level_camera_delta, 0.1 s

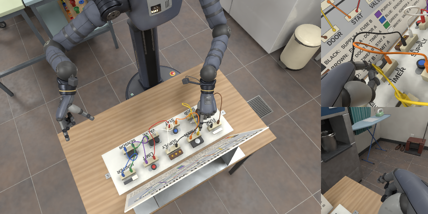R -349 856 359, 46 76 -45, -70 0 -72, 72, tips 15 -12 123, 15 106 124, 6 43 74, -10 41 66, -22 40 60. L 149 1072 494, -9 98 -15, -7 15 99, 0, tips 33 -78 95, 28 -110 121, 5 -41 64, -10 -38 59, -22 -37 55. Camera 1131, -4 89 46, 100 4 0

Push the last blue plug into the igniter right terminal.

R500500500500500500499t500500500i500499501m500500499r500500500l500500500 L499505497t500500500m500500500r500500500l500500500
